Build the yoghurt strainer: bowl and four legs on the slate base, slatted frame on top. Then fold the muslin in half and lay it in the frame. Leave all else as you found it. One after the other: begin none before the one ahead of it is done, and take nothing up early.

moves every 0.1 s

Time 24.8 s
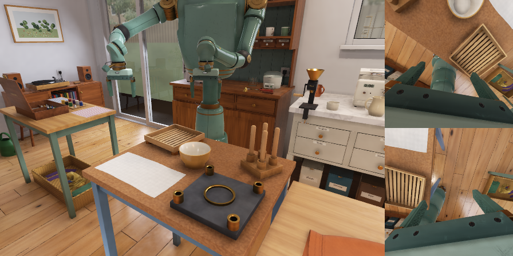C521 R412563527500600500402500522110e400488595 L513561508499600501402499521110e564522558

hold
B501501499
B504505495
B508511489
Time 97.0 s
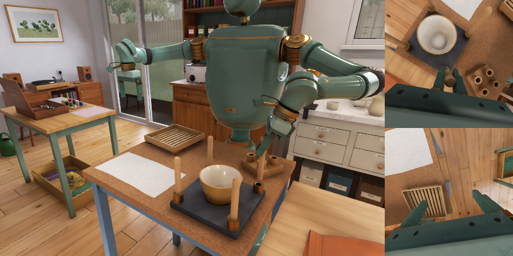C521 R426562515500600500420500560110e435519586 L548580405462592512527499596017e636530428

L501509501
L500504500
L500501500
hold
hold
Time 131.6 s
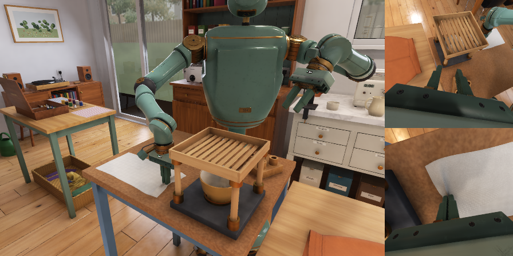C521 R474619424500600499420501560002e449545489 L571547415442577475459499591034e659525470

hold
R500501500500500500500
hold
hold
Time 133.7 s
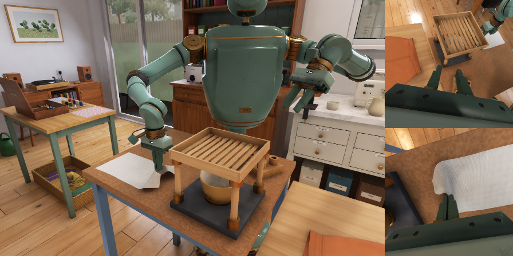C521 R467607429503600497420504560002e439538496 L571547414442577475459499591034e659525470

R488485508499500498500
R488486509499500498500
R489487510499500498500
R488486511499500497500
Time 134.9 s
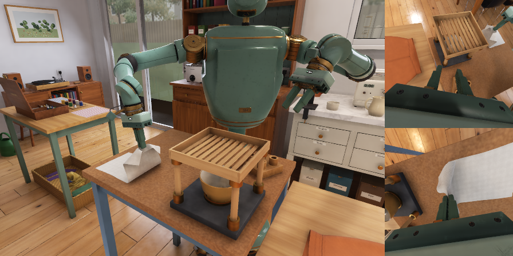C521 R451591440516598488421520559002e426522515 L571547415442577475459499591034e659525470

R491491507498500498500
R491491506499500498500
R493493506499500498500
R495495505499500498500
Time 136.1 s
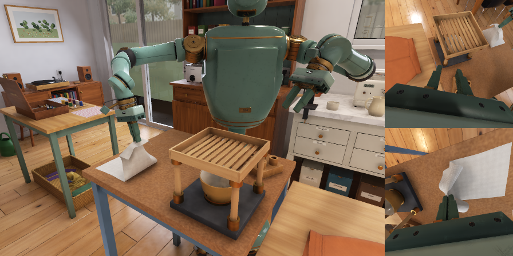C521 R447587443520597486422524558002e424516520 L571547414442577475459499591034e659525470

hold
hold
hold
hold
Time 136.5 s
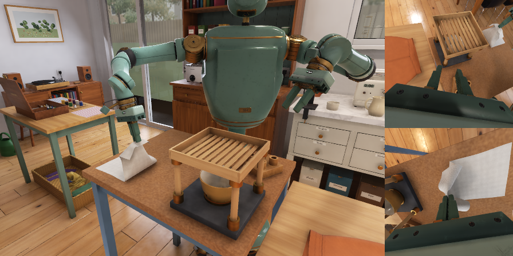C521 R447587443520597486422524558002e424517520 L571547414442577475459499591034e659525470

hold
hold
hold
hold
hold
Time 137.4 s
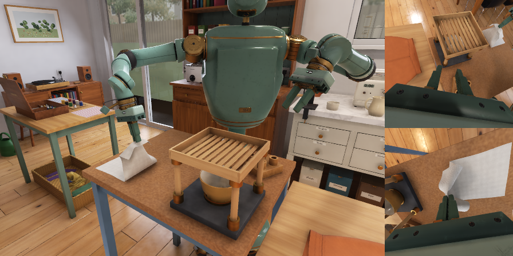C521 R447587443520597486422525558002e424519521 L571547414442577475459499591034e659525470

Re502514502
Re503517502
Re504520503
Re505523503
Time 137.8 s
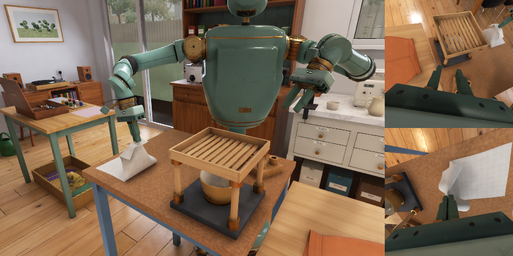C521 R447586443520597485422525558002e425526522 L571547414442577475459499591034e659525470

Re507526503
R499501502499500499500e506521504
R495502503499500498500e502508506
R493503504498500497500e499500508
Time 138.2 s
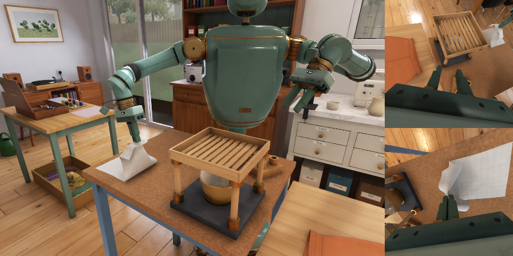C521 R446587444521596485423526558002e427533524 L571547414442577475459499591034e659525470

R492502505497500497500
R492503507496500496500
R492503508496500495500
R490504508496500494500
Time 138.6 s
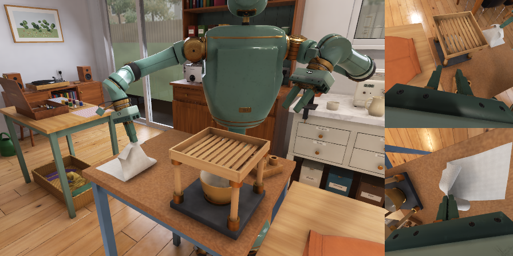C521 R443588446526595480424533556002e427533530 L571547414442577475459499591034e659525471

R488505508496500493500
R487506509495500493500
R487506510495500493500
R487506510495500492500
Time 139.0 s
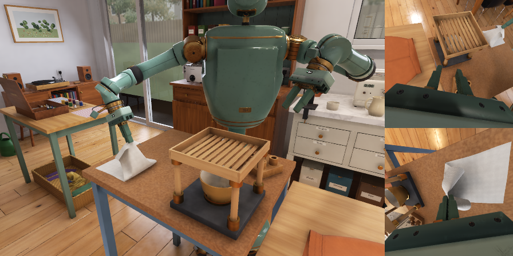C521 R438591450536589473428545553002e429538536 L571547414442577475459499591034e659525471

R487507509495500492500
R487508509495500493500
R487508509495500493500
R489509508495500493500
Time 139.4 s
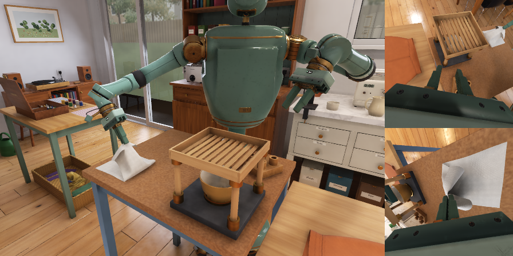C521 R433593454545583467433556550002e431544540 L571547414442577475459499591034e659525470

R490511509495500493500e510518503
R490512508495500494500e511519501
R490513508496500494500
R490511508496500494500
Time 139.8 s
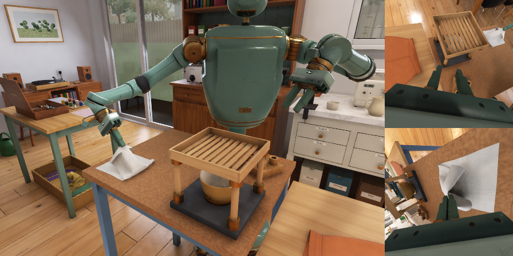C521 R428599457554575461440567545002e435551540 L571547414442577475459499591034e659525470

R491510507496500495500
R492509506497500496500
R493509505497500496500
R493509504498500496500
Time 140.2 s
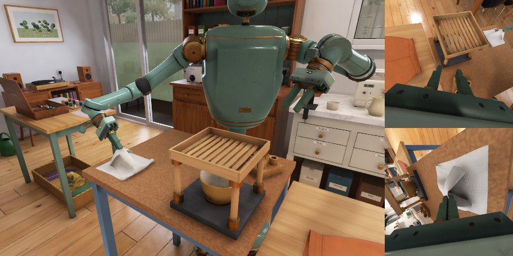C521 R424603460559569457445573541002e437553539 L571547414442577475459499591034e659525470

R494508503498500497500
R495506503498500498500
R497505503498500498500
hold
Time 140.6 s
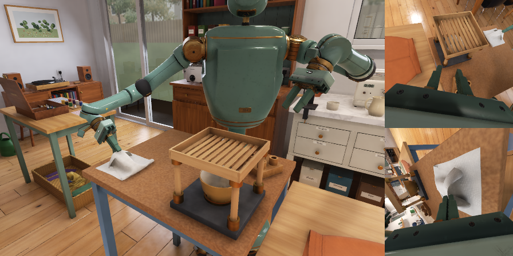C521 R422606461562565455448576539002e437554536 L571547414442577475459499591034e659525470

R500501501
hold
hold
R499501501500500499500
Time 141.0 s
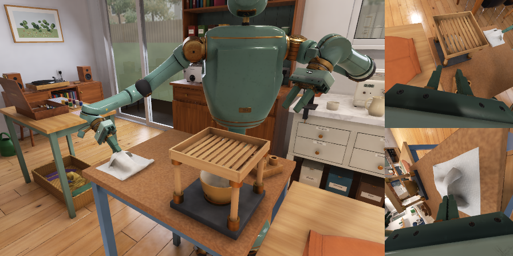C521 R422606461562564455448576538002e437554536 L571547414442577475459499591034e659525470

R498504502
R497506502499500499500
R497507503
R497508503
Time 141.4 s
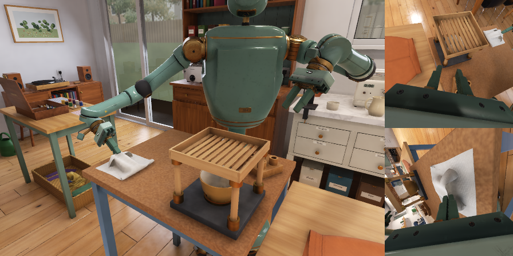C521 R421609462563563455449578538002e438555534 L571547414442577475459499591034e659525470

R497508502
R497508502500500499500
R497507502499500499500
R497507503
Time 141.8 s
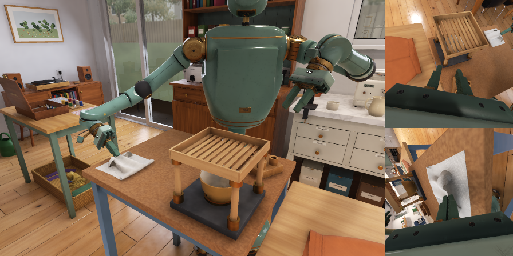C521 R420613463564562454450579537002e438555531 L571547414442577475459499591034e659525470

R497507503
R497506502500500499500
R498504501
hold
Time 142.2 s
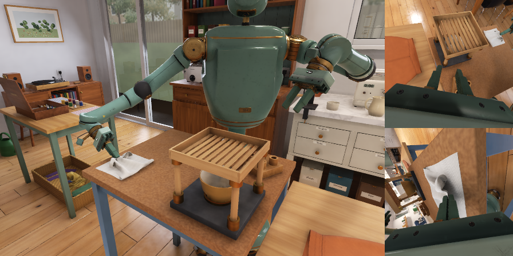C521 R418615464564561454451579537002e438555528 L571547414442577475459499591034e659525470

hold
R500500501
hold
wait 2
R500499500500500500515
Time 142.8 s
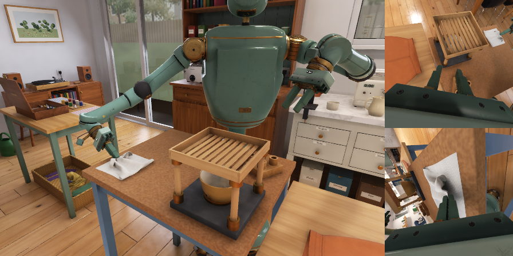C521 R418615464564561454451579537002e438555528 L571547414442577475459499591034e659525470

R500499500500500500512
hold
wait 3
R499499501
R496495503
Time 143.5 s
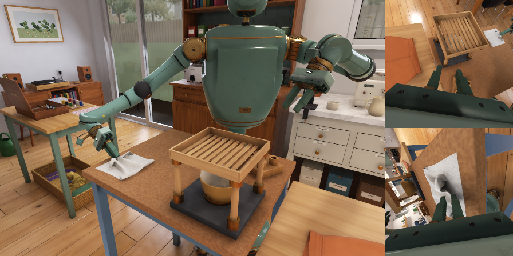C521 R418615464564561454451579537014e438555528 L571547414442577475459499591034e659525470

R492490506
R490486508
R490485508499501500500
R493488505499502498500
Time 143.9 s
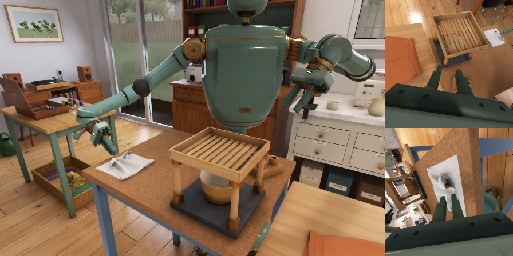C521 R414610467564561453451579537014e436552530 L571547414442577475459499591034e659525470

R497493501499503497500
R499496499498503496500
R500496499498504496500
R500495499498505496500
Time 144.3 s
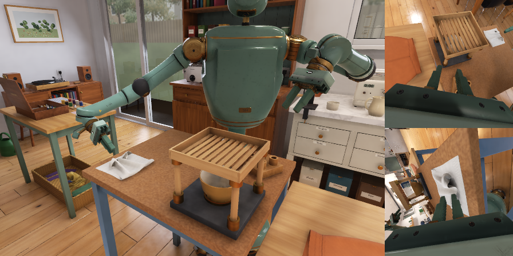C521 R414607467564556448458583537014e436552531 L571547414442577475459499591034e659525470

R500495500498505495500
R501494499498505495500
R501493498498505494500
R501493499497506494500
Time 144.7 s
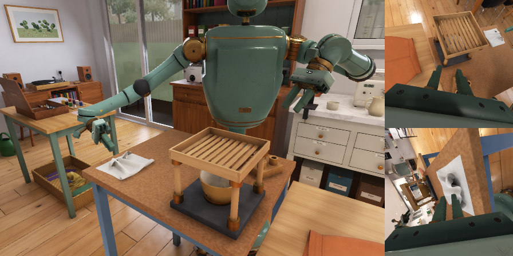C521 R414605466564550442467587538014e437553533 L571547414442577475459499591034e659525470

R501493499497506494500
R501492499497506493500
R500492498497507493500e507509504
R501493498497507494500e508511505
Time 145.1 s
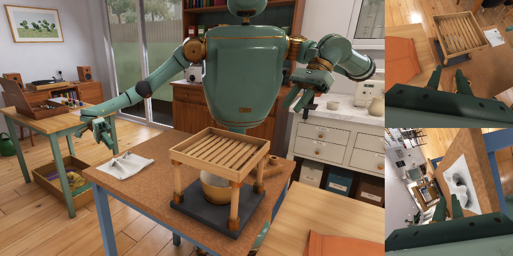C521 R414602465562541434479591536014e438555535 L571547414442577475459499591034e659525470

R502493498497506494500e506508506
R501493499498505495500e504505506
R500494499498505495500e504505507
R501494500498505495500e505506506
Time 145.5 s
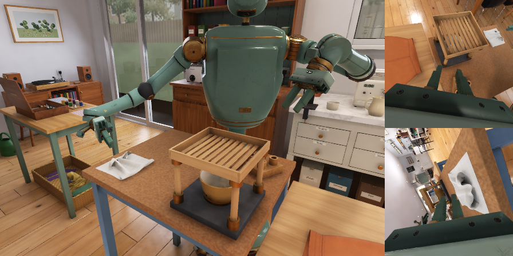C521 R414600465560535428488593535014e441558538 L571547414442577475459499591034e659525470

R501494500498504495500e506507504
R501495500498504496500e506506503
R501497500498504496500e506507502
R500496500498503497500
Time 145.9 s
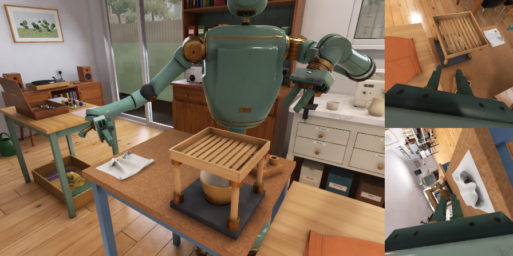C521 R414598465558529424496594533014e443561540 L571547414442577475459499591034e659525470

R500496499498502498500
R500497499499502498500
R500498500499502498500
R500498501499502498500
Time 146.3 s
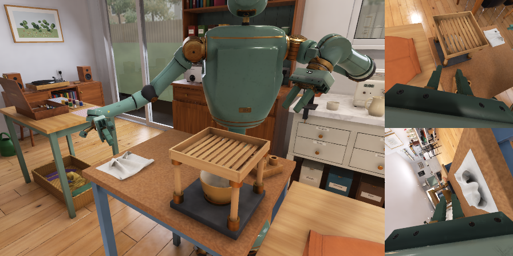C521 R414597464556526422500595531014e444562540 L571547414442577475459499591034e659525470

hold
hold
hold
R502501500503500502531
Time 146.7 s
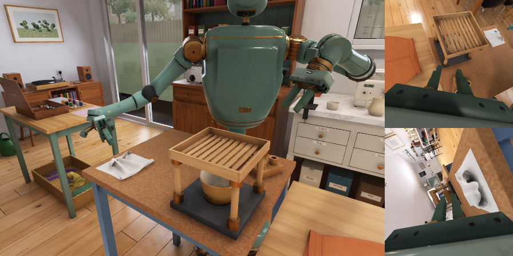C521 R414596464556525421501595531014e445562541 L571547414442577475459499591034e659525470

R504502501506500504500
R505503502508500506500
R504504503509499508500
R505505504511499509500
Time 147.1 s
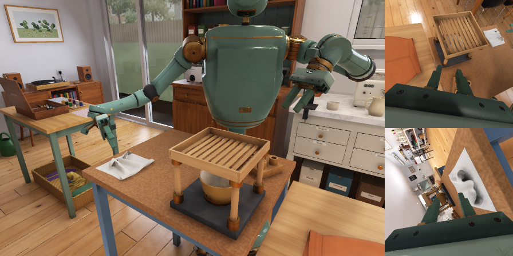C521 R416598465553540425492590543045e445562546 L571547415442577475459499591034e659525470

R506506504513499510500
R508506504514499511500
R508505504514499512500
R508505505515499512500
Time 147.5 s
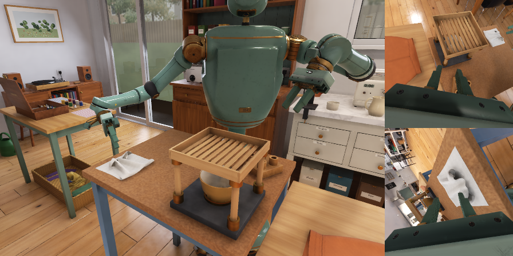C521 R419601467545563437477577560045e445560552 L571547415442577475459499591034e659525470

R507505506515499511500
R507505505515499511500
R506505505514499511500
R505505505514499512500e492489502
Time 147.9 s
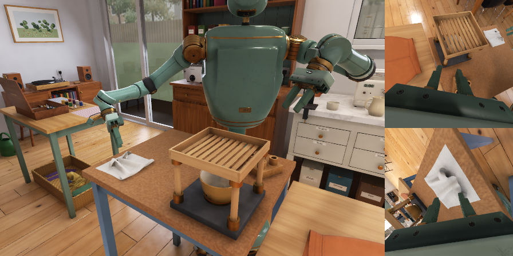C521 R422603469534581453466557574045e441555556 L571547414442577475459499591034e659525470

R505505506515499512500e491488499
R506504506515499512500
R507504506515499511500
R507503506515499511500
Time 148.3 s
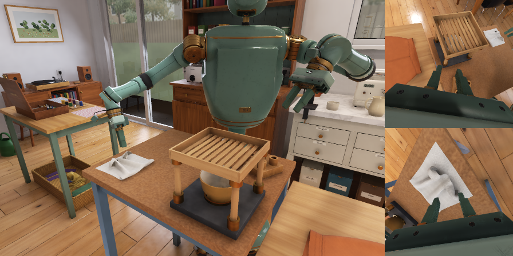C521 R425605471520594473457533584045e437549555 L571547415442577475459499591034e659525470

R506502506514499511500
R505502505513499510500
R505502505511499509500
R504501504509499507500
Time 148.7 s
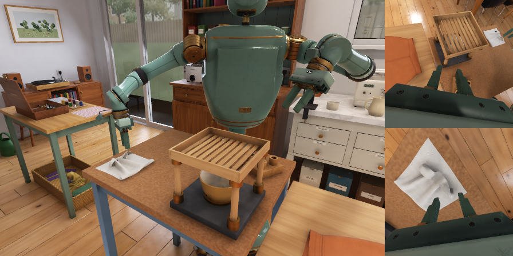C521 R427606473506599491453511587045e431541550 L571547414442577475459499591034e659525471

R503501503508500506500
R503501502507500505500
R503501502505500503500
hold
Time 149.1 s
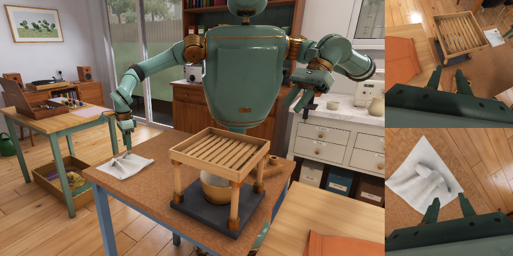C521 R428607474500600500453500588045e429537545 L571547414442577475459499591034e659525470

hold
R500499501500500500500
R500500500
R500500500
R500501500
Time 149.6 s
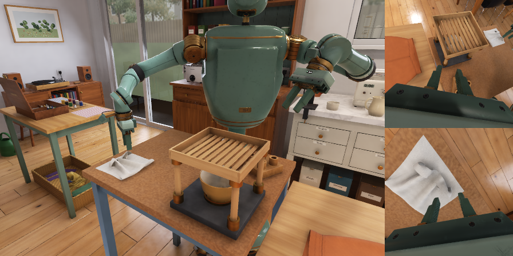C521 R428607474500600500453500588045e428536544 L571547414442577475459499591034e659525470

R501506501
R501512501
R501516501
R501516502
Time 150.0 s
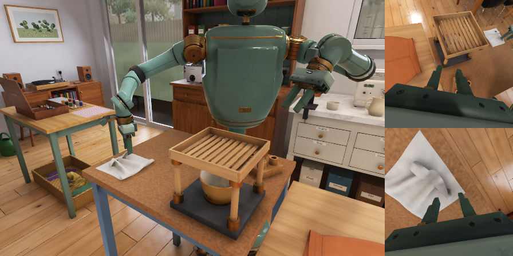C521 R428612474500600500453500588045e429538544 L571547414442577475459499591034e659525470

R501515502
R501512502
R501507501
hold
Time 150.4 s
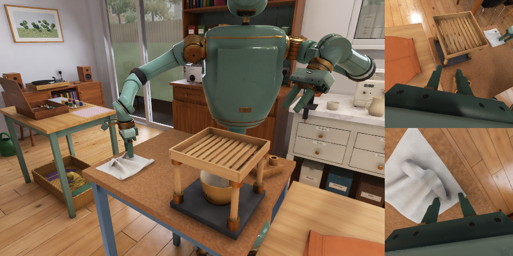C521 R428617475500600500452500588045e430541544 L571547414442577475459499591034e659525470

hold
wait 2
R500500500500500500497
hold
R500499500500500500497
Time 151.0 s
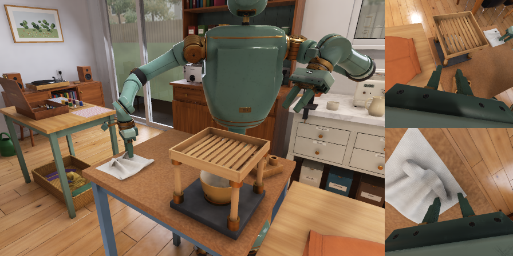C521 R428617475500600500453500588042e430541544 L571547414442577475459499591034e659525470

hold
R500499501500500500497
hold
R500500500500500500497
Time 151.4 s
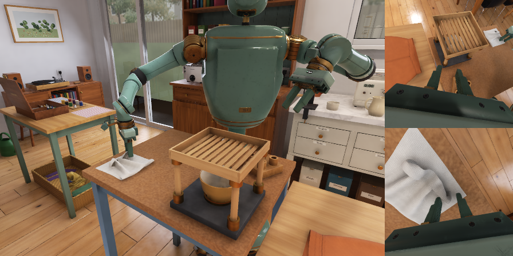C521 R428616475500600500453500588036e430541544 L571547414442577475459499591034e659525470

hold
R500500500500500500497
hold
R500499501500500500497
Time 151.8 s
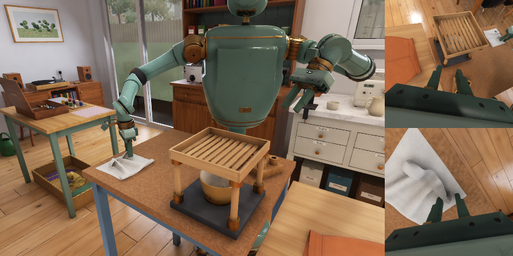C521 R428617475500600500453500588030e430541544 L571547414442577475459499591034e659525470

hold
R500499500500500500497
hold
R501500500500500500497
